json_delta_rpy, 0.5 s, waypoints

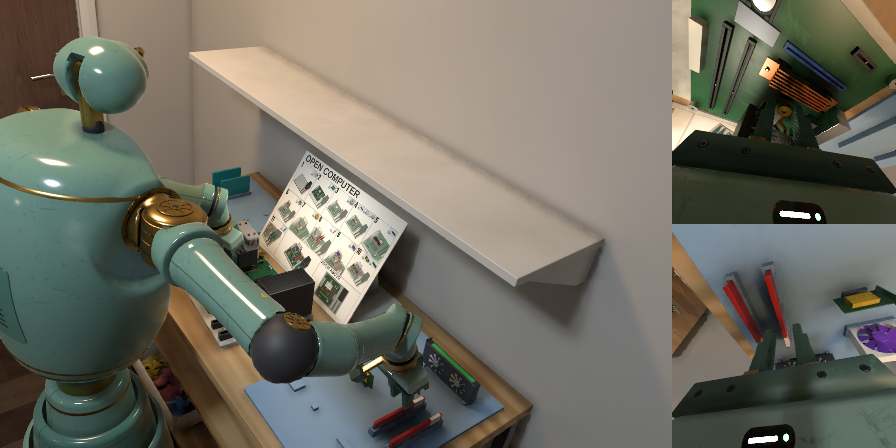R 348 -587 79, 26 -6 -96, 23 97 0, 25. L 398 -7 60, 29 2 -96, -7 100 0, 24. Base. Camera -404 -942 964, 68 51 -53, 66 -75 11

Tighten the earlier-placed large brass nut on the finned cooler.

{"right": {"position": {"x": 0.0, "y": 0.1, "z": 0.1}}, "left": {"position": {"x": -0.5, "y": -0.7, "z": -0.3}, "rotation": {"roll": 0.0, "pitch": 0.1, "yaw": 1.3}, "grip": 0.00}}
